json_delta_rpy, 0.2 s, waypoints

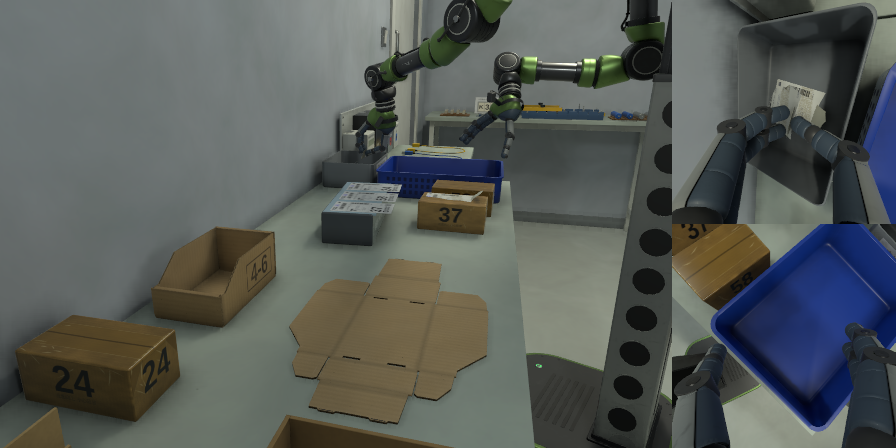R 341 -11 142, 29 42 -86, 93 -32 16, 126, tips 0 -75 145, 12 74 147, -12 74 147. L 706 60 105, 55 4 -84, -79 -32 -53, 2, tips 0 16 143, 12 -3 145, -12 -4 145. Base. Camera -219 1387 374, 59 -75 -30, -79 -62 -1

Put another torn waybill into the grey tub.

{"right": {"rotation": {"roll": 0.1, "pitch": 0.0, "yaw": 0.0}, "thumb": {"thumb_x": 0.0, "thumb_y": -0.1, "thumb_z": 0.5}}, "left": {"position": {"x": -3.4, "y": 0.2, "z": 16.1}, "grip": 0.31, "thumb": {"thumb_x": 0.0, "thumb_y": 16.4, "thumb_z": 1.6}, "index": {"index_x": 0.0, "index_y": -22.5, "index_z": 1.6}, "middle": {"middle_x": 0.0, "middle_y": -21.6, "middle_z": 1.6}}, "base": {"forward": 0.0, "left": -0.1, "turn_left": 0.0}}
